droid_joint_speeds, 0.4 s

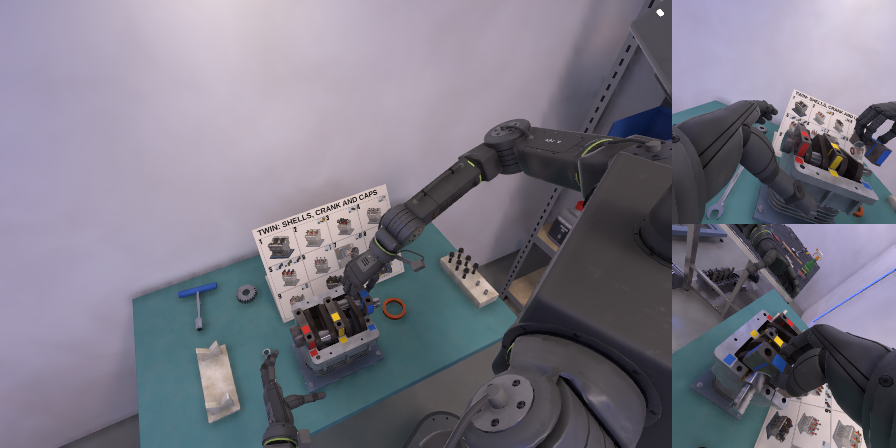R joints 63 38 -97 108 50 -39 14, 429 -18 250, 4 -1 -100, 38 92 1, 14, tips 12 27 104, 19 54 105, 4 54 105, -11 54 102, -23 50 91. L joints 36 62 -97 89 56 43 67, 417 206 226, 13 -92 -36, -98 -7 -19, 81, tips 12 25 95, 18 -104 95, 3 -104 96, -10 -104 93, -24 -101 75. Torso joints 938. Base. Camera 138 363 976, 48 -50 -72, -75 -66 -4

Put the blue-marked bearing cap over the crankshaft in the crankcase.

[-0.06, -0.02, 0.01, -0.01, -0.15, -0.02, 0.05, 1.00, 0.000, 0.000, 0.000, 0.000, 0.000, 0.000, 0.000, 0.000, 0.000, 0.000, 0.000, 0.000, 0.000, 0.000, 0.000, 0.00, 0.00, 0.00, 0.00, 0.00, 0.00, 0.00, 0.00, 0.000, 0.000, 0.000, 0.000, 0.000, 0.000, 0.000, 0.000, 0.000, 0.000, 0.000, 0.000, 0.000, 0.000, 0.000, 0.000, 0.000, 0.000, 0.000]
